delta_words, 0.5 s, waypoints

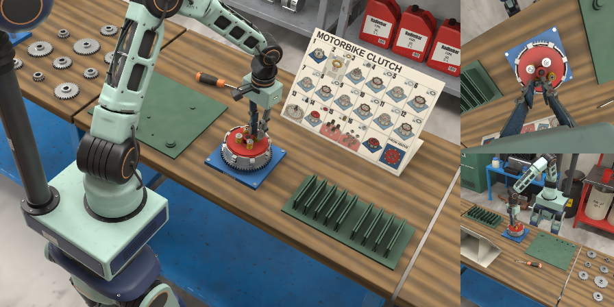R 129 1114 1162, 0 100 0, -73 0 69, 18. Base. Camera 2113, 3 72 69, 100 -5 0

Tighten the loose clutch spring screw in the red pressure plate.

R up 1 cw 1 open 15 B500500500
